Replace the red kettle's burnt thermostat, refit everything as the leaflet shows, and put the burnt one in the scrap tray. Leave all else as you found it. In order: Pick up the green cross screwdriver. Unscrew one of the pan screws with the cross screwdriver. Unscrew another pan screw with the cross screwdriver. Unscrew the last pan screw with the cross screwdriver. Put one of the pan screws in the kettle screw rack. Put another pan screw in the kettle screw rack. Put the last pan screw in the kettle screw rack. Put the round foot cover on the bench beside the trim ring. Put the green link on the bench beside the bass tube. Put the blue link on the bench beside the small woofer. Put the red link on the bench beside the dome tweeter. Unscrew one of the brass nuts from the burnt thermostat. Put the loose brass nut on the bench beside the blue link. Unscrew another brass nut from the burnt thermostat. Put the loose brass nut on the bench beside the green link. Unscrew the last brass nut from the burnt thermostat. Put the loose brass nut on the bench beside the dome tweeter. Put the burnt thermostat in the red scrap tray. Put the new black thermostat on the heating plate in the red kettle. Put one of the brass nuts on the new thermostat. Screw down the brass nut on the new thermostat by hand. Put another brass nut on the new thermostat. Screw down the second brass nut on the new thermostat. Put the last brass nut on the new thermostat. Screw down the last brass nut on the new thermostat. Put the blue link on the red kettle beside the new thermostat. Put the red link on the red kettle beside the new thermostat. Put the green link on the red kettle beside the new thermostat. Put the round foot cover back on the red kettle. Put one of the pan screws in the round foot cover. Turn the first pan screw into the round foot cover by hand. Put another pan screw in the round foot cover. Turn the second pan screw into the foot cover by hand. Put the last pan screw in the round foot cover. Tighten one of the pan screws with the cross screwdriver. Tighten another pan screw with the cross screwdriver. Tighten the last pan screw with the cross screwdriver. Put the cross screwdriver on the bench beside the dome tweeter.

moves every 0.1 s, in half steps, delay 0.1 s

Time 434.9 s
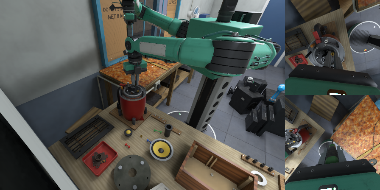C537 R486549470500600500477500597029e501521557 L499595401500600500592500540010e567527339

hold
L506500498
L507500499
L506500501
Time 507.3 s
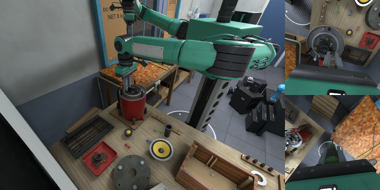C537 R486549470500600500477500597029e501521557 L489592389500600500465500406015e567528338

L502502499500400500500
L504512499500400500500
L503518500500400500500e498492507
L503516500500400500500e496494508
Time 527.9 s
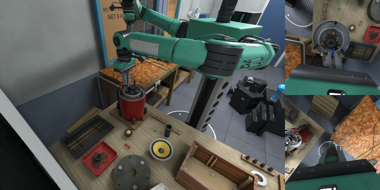C537 R486549470500600500477500597029e501522557 L487590396500600500441500419009e563531343

hold
hold
hold
hold
hold
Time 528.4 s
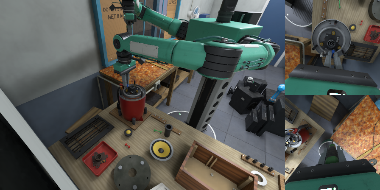C537 R486549470500600500477500597029e501522557 L487592396500600500441500419009e563532343

hold
L503498498
hold
hold
L504498499
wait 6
L503500500498502501500
L503502500498504501500
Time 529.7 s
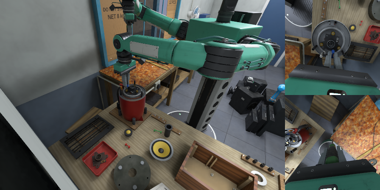C537 R486549470500600500477500597029e501522557 L487592396500600500440500420009e563532342

L502506499500506500500
L502508499
L502506499
L502504499
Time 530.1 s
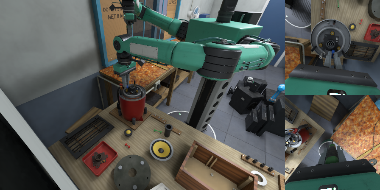C537 R486549470500600500477500597029e501522557 L486593396500600500438500421009e563532343

L503506500
L503506500
L503506500
L503506500
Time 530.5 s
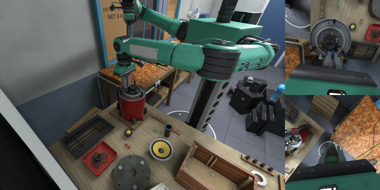C537 R486549470500600500477500597029e501522557 L486595396500600500438500421009e563533343

L503506500
hold
L503498500
hold
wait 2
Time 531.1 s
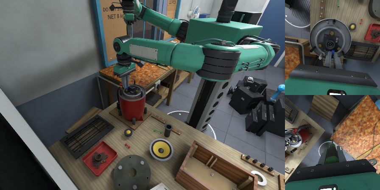C537 R486549470500600500477500597029e501522557 L486595396500600500438500421009e563533343

hold
hold
hold
hold
hold
L503496500
hold
L503498500
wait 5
L503498500500500500514
L503498500500500500506
hold
hold
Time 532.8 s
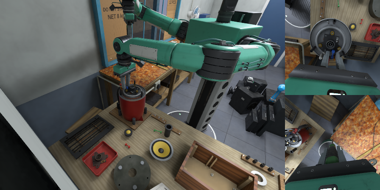C537 R486549470500600500477500597029e501522557 L486595396500600500438500421015e563533343

hold
hold
L504482499
L505466493
L506458475
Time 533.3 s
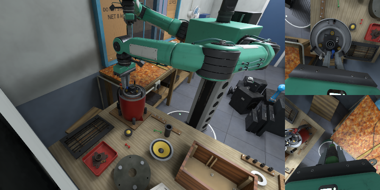C537 R486550470500600500477500597029e501522557 L486592396500600500438500421015e563531343

L508460453
L510476426
L511492404500500500504
L515498393
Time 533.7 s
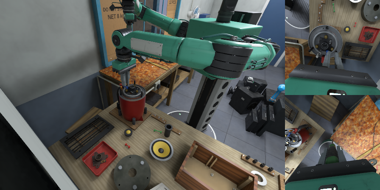C537 R486549470500600500477500597029e501522557 L487586384500600500438500421015e570530335

L516500392
L513504395
L511516399
L509540416
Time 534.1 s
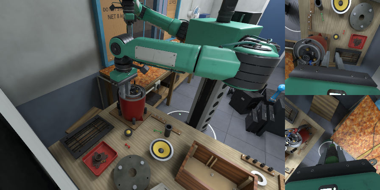C537 R486549470500600500477500597029e501522557 L490587360500600500438500421019e578532326

L509564431500500500503
L509582447
L510590458500498500496
L511596466e505546493
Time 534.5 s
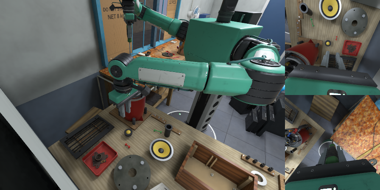C537 R486549470500600500477500597029e501522557 L491603346500600500439500421022e582541322

L511602468e505544496
L508600475e497548502
L503596485
L502584496
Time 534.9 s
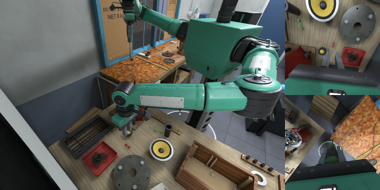C537 R486549470500600500477500597029e501521557 L493625340501600500439501421018e582551322

L503570500
L503548500
L503530498
L503512498
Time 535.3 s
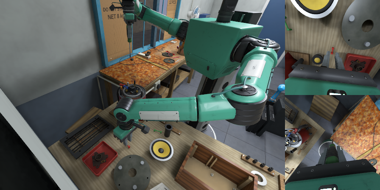C537 R486549470500600500477500597029e501521557 L492639339500600500439500421018e581557323

L503502500
hold
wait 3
L501498502
hold
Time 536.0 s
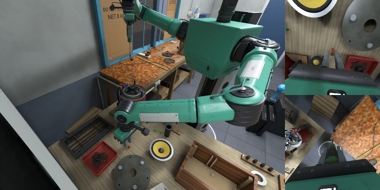C537 R486549470500600500477500597029e501521557 L492640340500600500439500421018e581558323

hold
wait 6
L501512502498498501497
L501524502
L501524502
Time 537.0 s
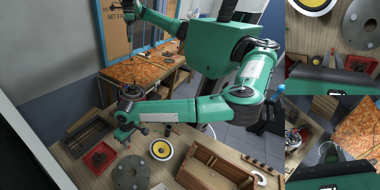C537 R486549470500600500477500597029e501521557 L492642340500600499440500420015e580559324

L500516500
hold
L503500500
L503498500501500502485
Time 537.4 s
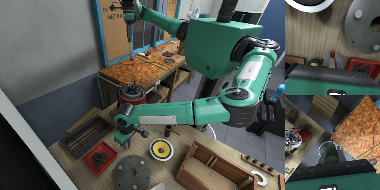C537 R486549470500600500477500597029e501521557 L492645340500600499440499420015e580560324

hold
hold
L503498500
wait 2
L503480500
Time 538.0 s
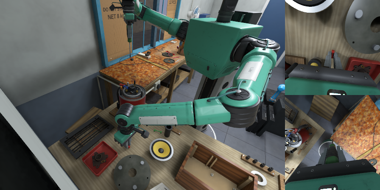C537 R486549470500600500477500597029e501521557 L492645340499600500440500420009e580561324

L503458500
L503432500
L501414502
L500402510
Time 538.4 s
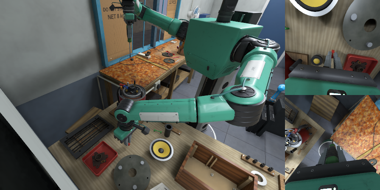C537 R486549470500600500477500597029e501521557 L492635340499600500440499420009e582554322

L501398520
L501398527
L501400530
L501400530
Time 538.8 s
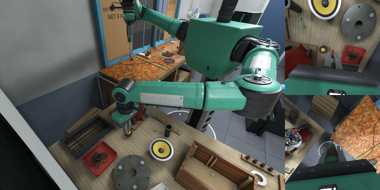C537 R486549470500600500477500597029e501521557 L492612345499600500440499420009e582543321

L502400532e492446512
L504404540e487448516
L506414552
L503442572500502497500
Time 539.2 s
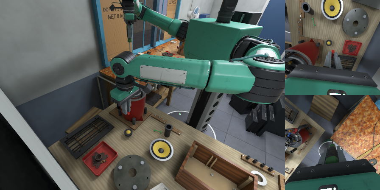C537 R486549470500600500477500597029e501522557 L492591353499600500440499420009e581532323

L500470590
L497490602
L497498605
L498500604
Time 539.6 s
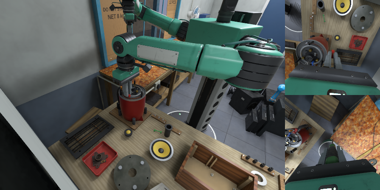C537 R486550470500600500477500597029e501522557 L491586373501600500439500421009e573530331

L498498604
L499498598501502502500
L500502590
L502512560
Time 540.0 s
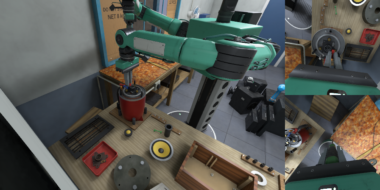C537 R486549470500600500477500597029e501522557 L491586395500600500439500421009e565529341

L502522529
L503526507
L504524502
hold
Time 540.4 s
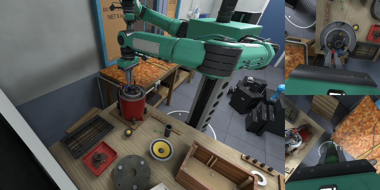C537 R486549470500600500477500597029e501522557 L491591402500600500438500421009e563532343

L503502500
hold
L504498499
hold
